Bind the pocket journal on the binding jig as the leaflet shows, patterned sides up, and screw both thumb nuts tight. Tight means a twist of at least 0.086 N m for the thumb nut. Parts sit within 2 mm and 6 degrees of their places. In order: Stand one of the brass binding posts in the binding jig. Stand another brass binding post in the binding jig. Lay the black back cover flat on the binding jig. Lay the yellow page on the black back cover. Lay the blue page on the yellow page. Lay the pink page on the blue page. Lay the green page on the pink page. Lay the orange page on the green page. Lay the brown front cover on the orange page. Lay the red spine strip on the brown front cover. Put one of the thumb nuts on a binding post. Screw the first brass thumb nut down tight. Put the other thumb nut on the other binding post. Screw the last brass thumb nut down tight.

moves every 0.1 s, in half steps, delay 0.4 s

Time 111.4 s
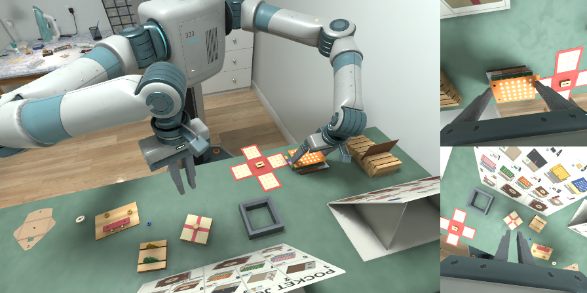C546 R477617325499600498416498446018e395567332 L579667392491593535403500474119e596578449

hold
L498500504
L498502504
L500506504
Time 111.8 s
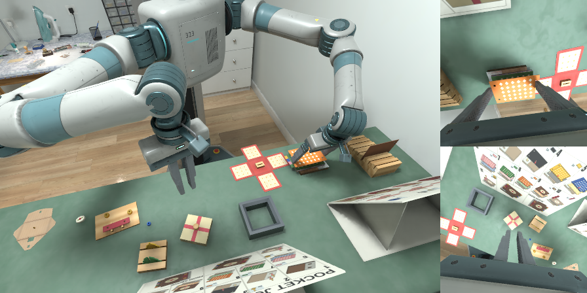C546 R477617325499600498416498446018e395567332 L580667392491593535403500474119e596578450

L500508502498500500500
L500510502
L500512502496500500500
L500514502494500498500
L500514504492500498500
L500510504492500498500
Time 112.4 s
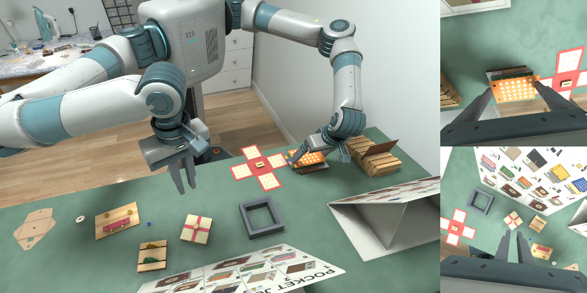C546 R477617325499600498416498446018e395567332 L580668392491593534403500474119e596579450

L500506504
L500502502496500500500
hold
L500500502498500500500
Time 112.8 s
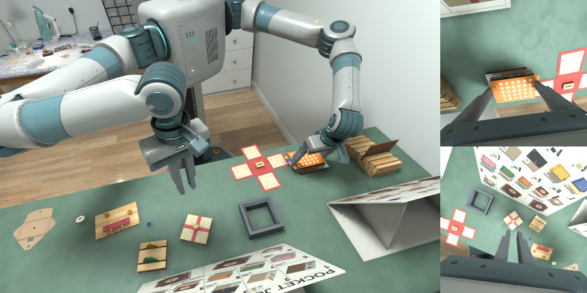C546 R477617325499600498416498446018e395567332 L580671392492595531403500474119e598579451

hold
hold
hold
L500498502500500500515
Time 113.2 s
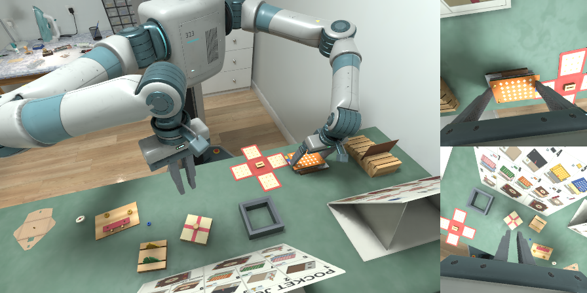C546 R477617325499600498416498446018e395567332 L580671392492595529403500474119e598580452

hold
hold
hold
L498492504
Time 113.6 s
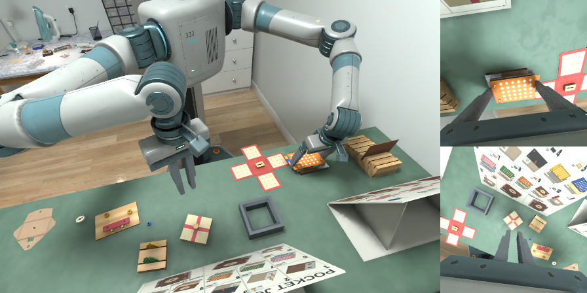C546 R477617325499600498416498446018e395567332 L580671392492595529403500474128e598580452

L500484504
L504470504498500498500
L510456504492500498500
L524446506484500496500e528458534
L540440508474500494500
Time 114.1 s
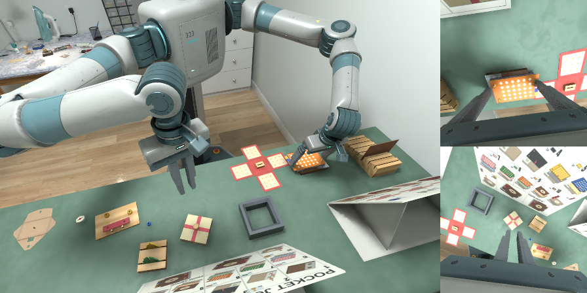C546 R477617325499600498416498446018e395567332 L580671392492595529403500474128e598579452

L554440508466500492500
L564442510460500490500
L568442510456500490500
L570440508454500488500
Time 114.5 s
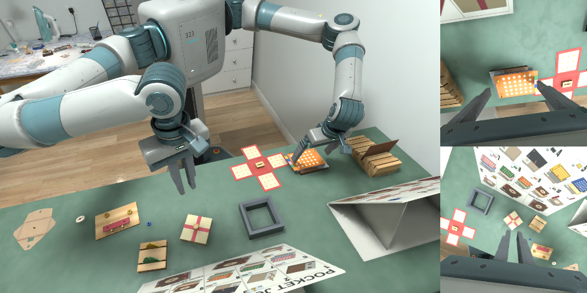C546 R477617325499600498416498446018e395567332 L583663392494597522403500474128e603573458

L568442510454500488500
L570442508454500488500
L570450510454500490500e534488612
L572460510454500490500e530502614
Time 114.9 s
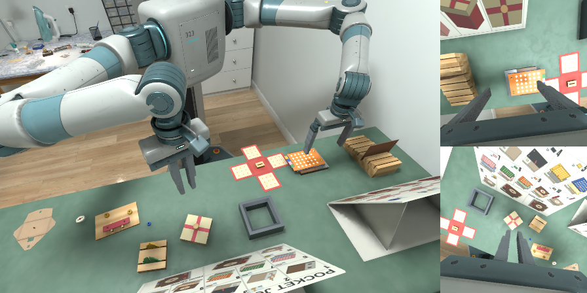C546 R477617326499600498416498446018e394567332 L593654393500600499403500475128e612566475

L570474510454500488500e526518614
L570484510454500488500e522534612
L570490510452500488500e516540606
L570492512452500488500
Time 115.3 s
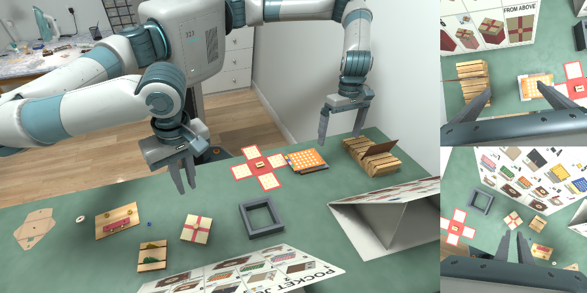C546 R477617325499600498416498446018e394568332 L605646394507596474403500474128e618564494

L570494512452500488500
L570492512454500488500
L570490512454500488500
L568490514454500488500
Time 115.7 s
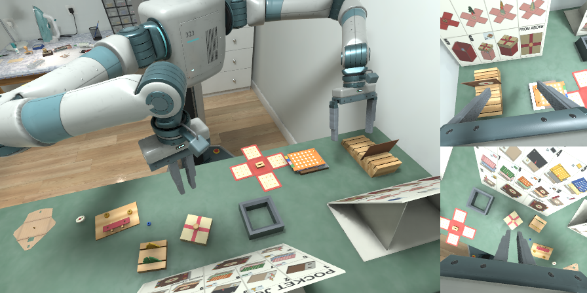C546 R477616326499600498416498446018e394567332 L617644396513586450403500474128e621569512

L568490514452500488500
L566488516452500488500
L564492514456500488500
L556496512462500490500
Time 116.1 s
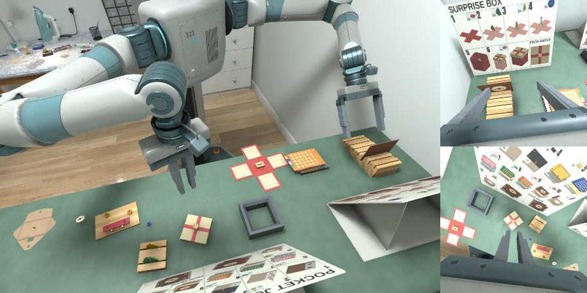C546 R477616326499600498416498446018e394567332 L628643397519569430403500474128e621577527

L544504504470500492500
L530514496480500494500
L518520492
L508520492
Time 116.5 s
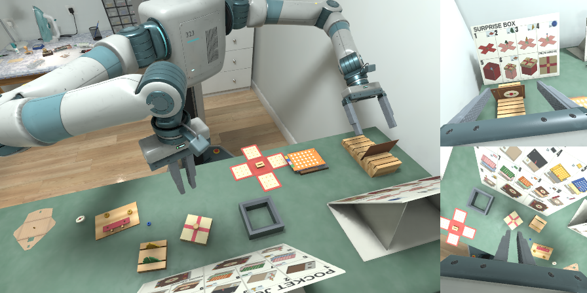C546 R477616326499600498416498446018e394567332 L639642399522549416403500474128e618588539

L504514494
hold
hold
hold
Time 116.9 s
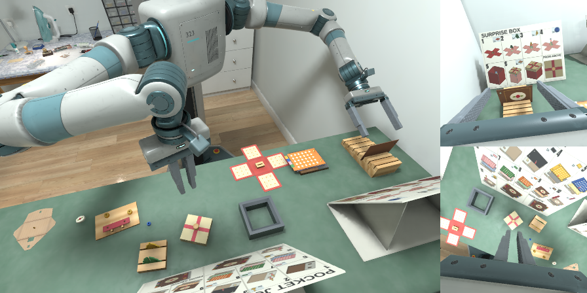C546 R477616326499600498416498446018e395567332 L643645398523541412403500475128e617595540

hold
hold
L496498500
hold
hold
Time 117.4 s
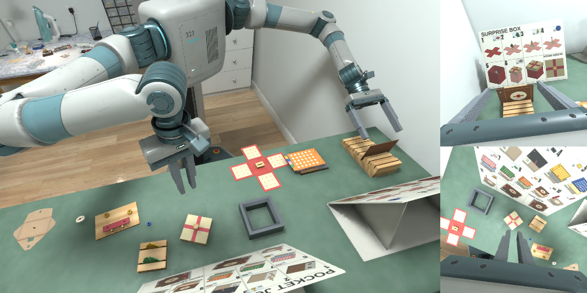C546 R477616326499600498416498446018e395567332 L643646398524541412403500474128e616596539

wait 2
L498502498
L500506494
L502512486498500500500
L504516480
L506520476
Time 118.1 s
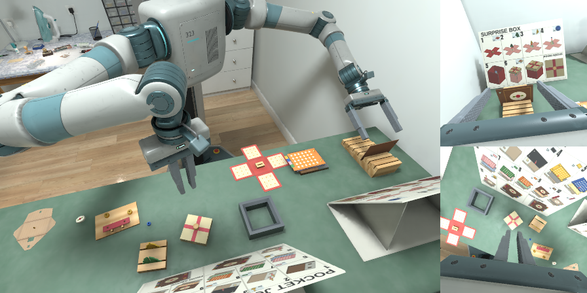C546 R477616326499600498416498446018e395567332 L643646398523541412403500474128e616597539

L506516474
L504512480
L502508486
hold
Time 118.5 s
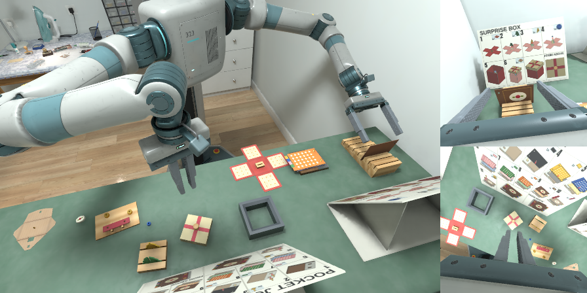C546 R477616326499600498416498446018e395567332 L643649395523540412403500474128e616599536

hold
hold
L500498502500500500487
hold
